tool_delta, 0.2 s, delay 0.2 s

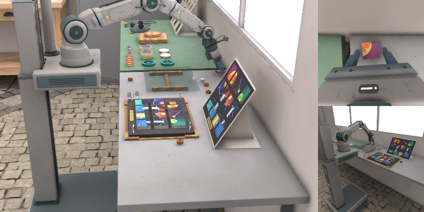R 329 787 2222, 40 91 7, 16 0 -99, 70. Base. Camera 822, 0 41 91, 100 0 0

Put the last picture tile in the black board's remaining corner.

R494500517500500499500 B500500500
